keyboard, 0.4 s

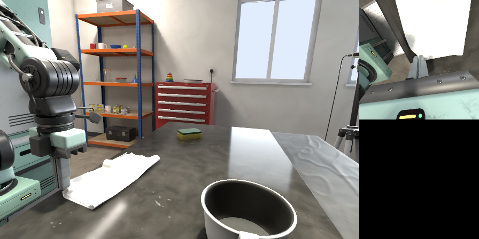R -252 227 381, 0 100 0, 91 0 -41, 2. Camera 253, 0 21 98, 100 -2 0

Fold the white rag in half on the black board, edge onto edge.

> r2 z15
